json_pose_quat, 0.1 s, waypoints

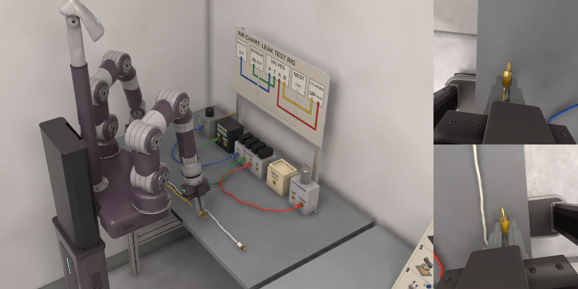R 271 -157 52, 3 -25 -97, -100 -6 -2, 13. L 283 375 53, 4 27 -96, 100 -9 1, 13. Base. Camera -612 -1555 1438, 47 69 -55, 83 -56 0
{"right": {"position": [0.271, -0.157, 0.052], "rotation": [0.082, 0.723, -0.679, 0.100], "gripper": 0.013}, "left": {"position": [0.283, 0.375, 0.053], "rotation": [0.089, -0.730, -0.669, -0.106], "gripper": 0.013}, "base": [0.000, 0.000, 0.000]}

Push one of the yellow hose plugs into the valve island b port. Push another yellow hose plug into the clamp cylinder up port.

{"right": {"position": [0.301, -0.165, 0.092], "rotation": [0.080, 0.766, -0.630, 0.106], "gripper": 0.000}, "left": {"position": [0.308, 0.358, 0.093], "rotation": [0.081, -0.770, -0.623, -0.107], "gripper": 0.000}}
